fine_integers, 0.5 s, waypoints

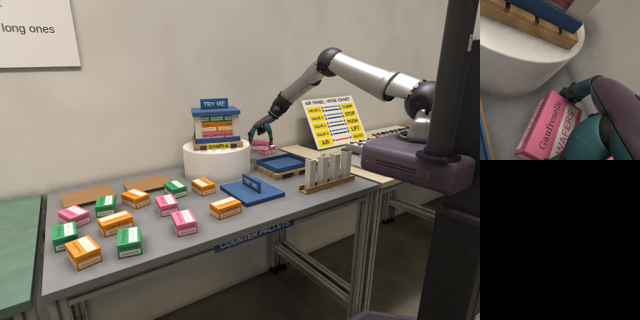R 777 72 929, 0 0 -100, 74 68 0, 85, tips 15 -1 125, 24 100 126, 6 96 125, -11 42 56, -22 42 51. Base. Camera -399 890 1275, 82 -49 -29, -52 -86 -3
77668,7238,92925,12646,28719,37,8452,1512,-147,12508,2381,9993,12611,585,9617,12527,-1053,4246,5576,-2224,4238,5088,0,0,0

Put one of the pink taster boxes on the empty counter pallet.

64218,10322,94068,20608,23737,-7,6995,1527,809,12615,2371,9812,12719,591,8828,12525,-1078,4270,5562,-2156,4154,5150,-8,8,-1
